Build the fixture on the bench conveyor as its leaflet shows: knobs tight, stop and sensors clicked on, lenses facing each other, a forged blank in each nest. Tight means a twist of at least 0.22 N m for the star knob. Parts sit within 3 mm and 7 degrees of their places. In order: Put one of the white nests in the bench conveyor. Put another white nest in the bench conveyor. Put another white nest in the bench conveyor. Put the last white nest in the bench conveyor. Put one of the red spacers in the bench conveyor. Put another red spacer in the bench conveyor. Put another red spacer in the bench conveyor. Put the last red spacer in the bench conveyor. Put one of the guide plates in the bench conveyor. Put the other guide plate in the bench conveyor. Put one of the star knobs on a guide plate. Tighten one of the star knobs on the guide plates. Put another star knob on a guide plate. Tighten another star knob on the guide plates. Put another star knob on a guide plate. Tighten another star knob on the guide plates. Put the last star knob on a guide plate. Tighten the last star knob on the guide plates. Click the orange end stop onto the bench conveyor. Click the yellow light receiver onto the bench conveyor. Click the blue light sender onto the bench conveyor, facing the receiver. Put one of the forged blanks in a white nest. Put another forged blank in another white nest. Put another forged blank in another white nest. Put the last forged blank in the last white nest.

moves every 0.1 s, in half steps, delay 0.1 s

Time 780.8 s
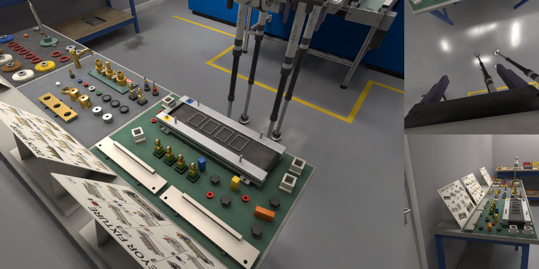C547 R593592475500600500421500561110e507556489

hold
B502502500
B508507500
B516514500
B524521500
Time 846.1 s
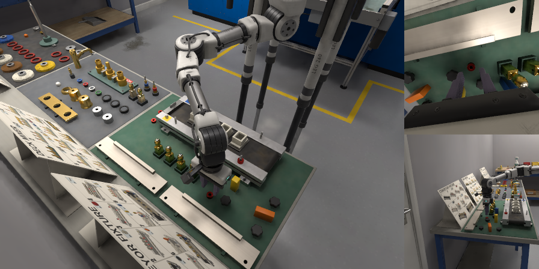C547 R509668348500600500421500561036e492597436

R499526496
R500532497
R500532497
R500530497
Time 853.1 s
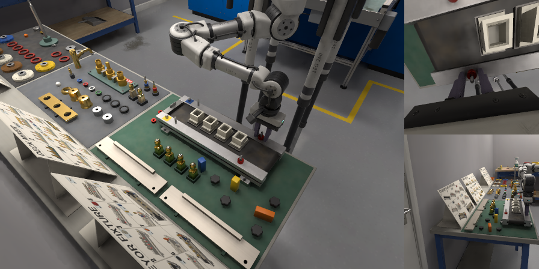C547 R557663399500600500421500561035e486594454

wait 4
R500502500
R500504500
hold
hold
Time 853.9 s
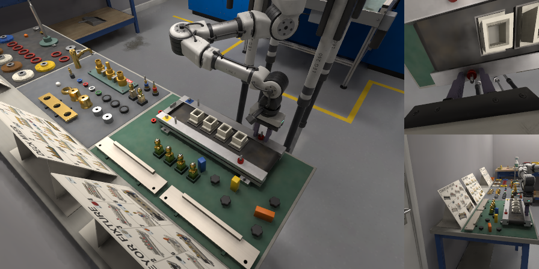C547 R557663399500600500421500561034e486594454

hold
R502486499
R499466498500498500500
R488444501500494500500
R475436507500490500500
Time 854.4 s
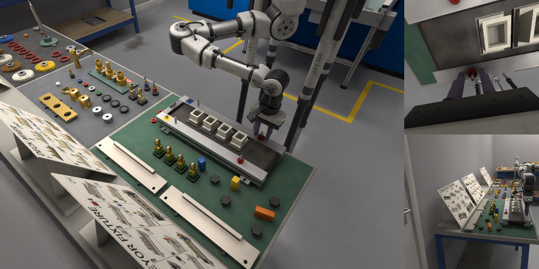C547 R557660399500600500420500561034e485593454

R451444512500482500500
R431462518500474500500
R421482522502470499500
R422496527502468499500
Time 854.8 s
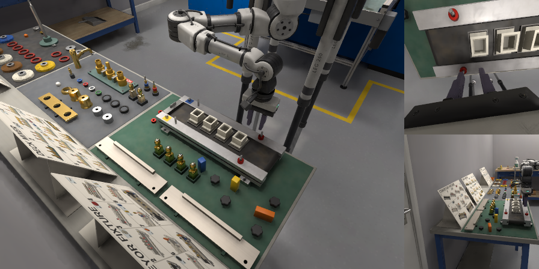C547 R547648401500600500413500550034e483587466

R421502528500468500500
R421504528498468501504
R421504528501470502500
R422504529501470502500
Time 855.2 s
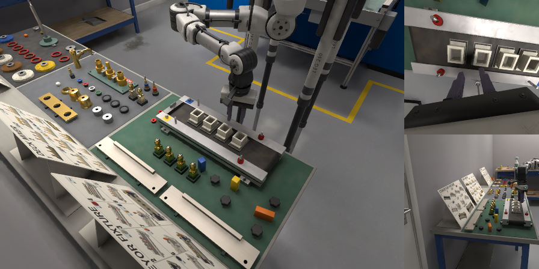C547 R530648407500600500404501528034e484587485

R422504529500468500500
R422504529500468500497
R421504528501468502500
R421504528501468502500
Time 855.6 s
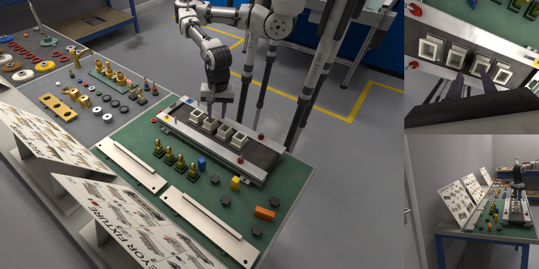C547 R513649413501600500400501506038e487588500

R421502528500468500500e516494543
R421500528500470500500e516492541
R419500526498470501500e514498532
R421502525500468503500e512502526
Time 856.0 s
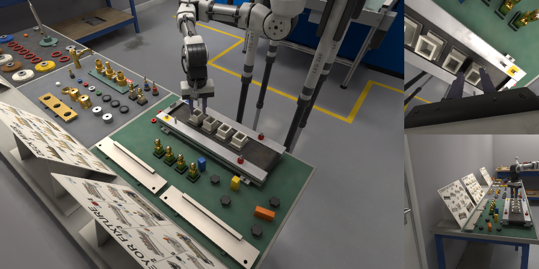C547 R494649420501600500402501480035e491588511

R422502527501468502500e509498518
R422500527500468500504e509498518
R421500528500468500500e508496517
R420502531501470502500e504502509
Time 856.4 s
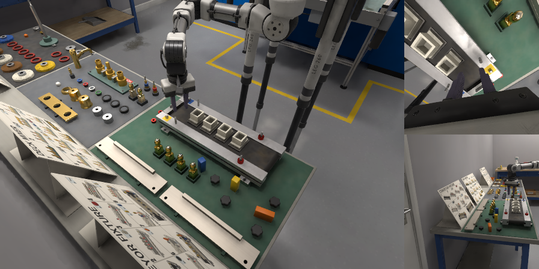C547 R479649425500600500408500460035e493587514

R420500531501470502500e503502508
R422506529498468501497e504502505
R423518528498468501500
R428528527500472500500
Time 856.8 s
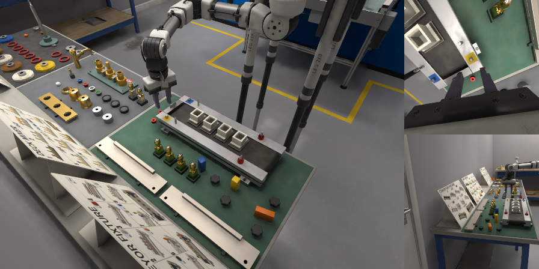C547 R463650432500600500420500440039e494588516

R446540521501478502500
R465552517501484502500
R482556509e499522496
R494556502498498501500e500522497
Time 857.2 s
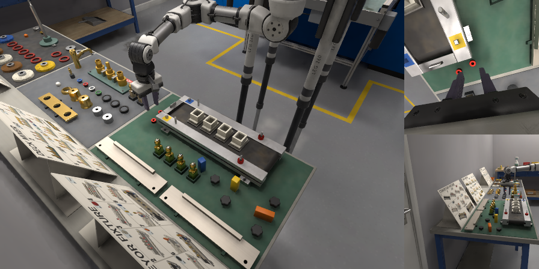C547 R451658437500600500432500427036e493593515

R500544500
R500532500
R500516500
hold
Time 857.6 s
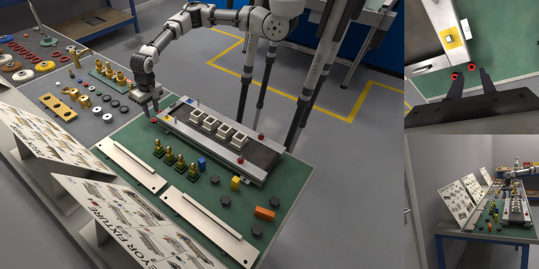C547 R450668437500600500432500426036e494597515

hold
hold
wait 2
R500496500
R500494500
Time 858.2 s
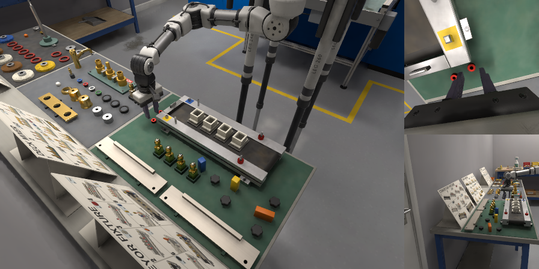C547 R450669437500600500432500426036e494597515

hold
hold
R500502500
R502514499
R500528497
